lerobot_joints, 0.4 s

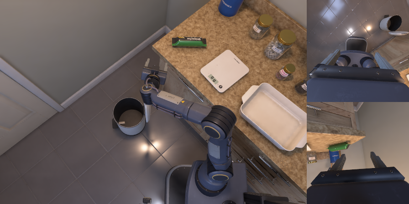R joints 5 15 -31 93 -85 59 -68, 363 -663 1021, -12 -89 -43, 98 -17 7, 78. L joints -50 29 -4 51 -13 114 42, 377 -6 1182, 0 0 -100, 0 -100 0, 110. Torso joints 406. Camera 375 -140 1968, 0 -32 -95, -100 -5 2
{"right_j1.pos": 5.2, "right_j2.pos": 15.4, "right_j3.pos": -30.7, "right_j4.pos": 92.5, "right_j5.pos": -84.6, "right_j6.pos": 59.5, "right_j7.pos": -67.7, "right_grip.pos": 71, "left_j1.pos": -49.6, "left_j2.pos": 28.7, "left_j3.pos": -3.6, "left_j4.pos": 51.1, "left_j5.pos": -13.2, "left_j6.pos": 114.4, "left_j7.pos": 42.3, "left_grip.pos": 100, "t1.pos": 405.7}

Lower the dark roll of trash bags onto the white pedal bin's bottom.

{"right_j1.pos": 11.7, "right_j2.pos": 13.5, "right_j3.pos": -30.2, "right_j4.pos": 84.0, "right_j5.pos": -65.9, "right_j6.pos": 58.7, "right_j7.pos": -76.1, "right_grip.pos": 71, "left_j1.pos": -49.6, "left_j2.pos": 28.8, "left_j3.pos": -3.6, "left_j4.pos": 51.0, "left_j5.pos": -13.2, "left_j6.pos": 114.5, "left_j7.pos": 42.3, "left_grip.pos": 100, "t1.pos": 405.7}
